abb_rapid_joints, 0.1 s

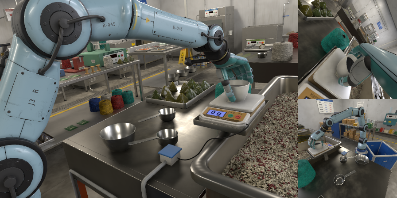R joints -35 11 12 83 -1 28 -22, 877 431 199, 29 -9 -95, 61 79 11, 70, tips 18 9 148, 25 96 150, 5 98 149, -15 93 145, -33 94 130. Camera 532 -310 474, 4 94 -33, 99 -8 -12
MoveAbsJ [-34.6,10.8,12.0,83.2,-0.9,28.0,-22.1], vmax, fine, tool0;
g_MoveTo 70.2;
Set_thumb [18.3,8.9,148.1];
Set_index [24.9,95.8,149.7];
Set_middle [4.9,98.0,149.4];
Set_ring [-14.7,93.1,144.7];
Set_little [-33.0,94.2,130.0];

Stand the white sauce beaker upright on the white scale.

MoveAbsJ [-34.6,10.8,12.1,83.3,-0.9,27.9,-22.0], vmax, fine, tool0;
g_MoveTo 55.6;
Set_thumb [18.2,13.0,148.2];
Set_index [24.7,93.0,149.5];
Set_middle [5.0,97.1,149.2];
Set_ring [-14.6,93.4,144.7];
Set_little [-32.9,94.8,130.0];
